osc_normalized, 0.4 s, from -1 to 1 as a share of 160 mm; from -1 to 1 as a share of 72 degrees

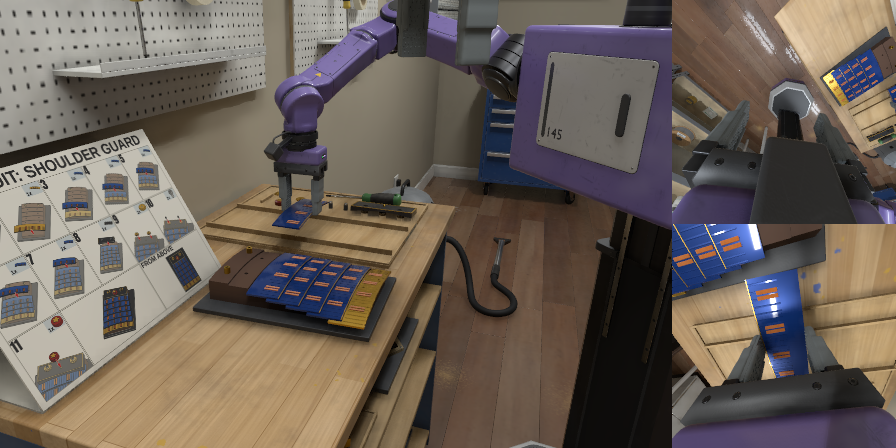R 453 -376 101, -1 -1 -100, 76 -65 0, 56. L 484 158 434, 0 0 -100, 0 -100 0, 94. Base. Camera 762 610 462, -34 -87 -36, -93 36 1

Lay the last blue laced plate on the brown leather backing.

[0.284, 0.353, -0.009, -0.001, -0.003, 0.015, 0.07, 0.000, 0.000, 0.000, 0.000, 0.000, 0.000, -1.00, 0.000, 0.000, 0.000]
